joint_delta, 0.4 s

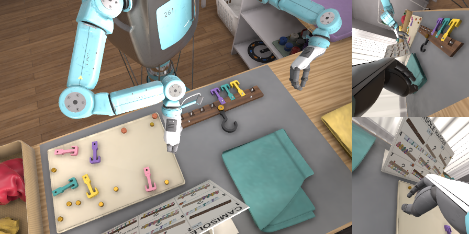R joints 38 59 -56 124 22 -105 112, 409 -353 86, 2 -2 -100, 50 -87 2, 12, tips 15 28 124, 15 66 125, 6 43 74. L joints 65 15 -38 49 86 -74 -107, 634 97 147, 44 -25 -86, 34 94 -10, 10, tips 15 -34 124, 21 -59 125, 4 -59 125. Torso joints 320. Base. Camera 651 -587 880, -34 35 -87, 77 63 -5

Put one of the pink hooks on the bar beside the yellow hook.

R498518538428562468590500t500500500i500500499m500500500 L500501500503500500503501t500500500i500500500m500500500 T499
